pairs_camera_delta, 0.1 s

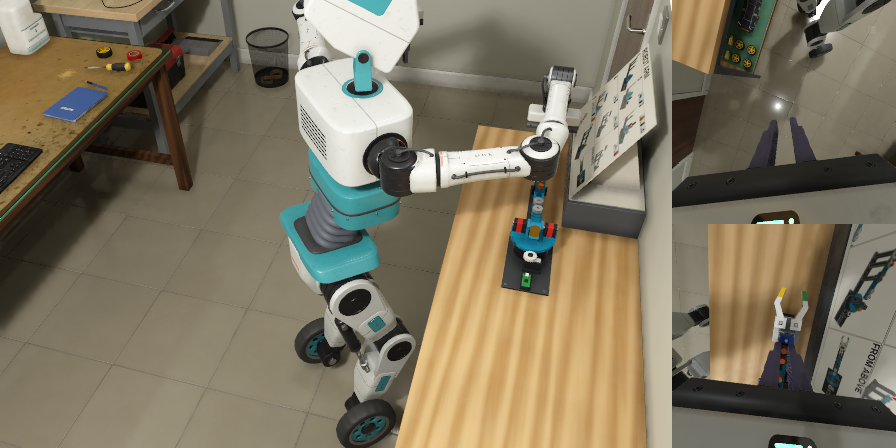R 576 -172 1845, 4 75 66, 96 16 -23, 12. L 207 -531 2149, 4 74 67, -97 19 -16, 23. Base. Camera 2110, -4 -74 -67

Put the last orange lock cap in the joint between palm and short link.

R: position x=+0 y=-1 z=+0 rotation rx=+0.2 ry=+0.0 rz=-0.2 grip=+34 | L: position x=+0 y=+0 z=+0 | base forward=+0 left=+0 turn_left=+0.0
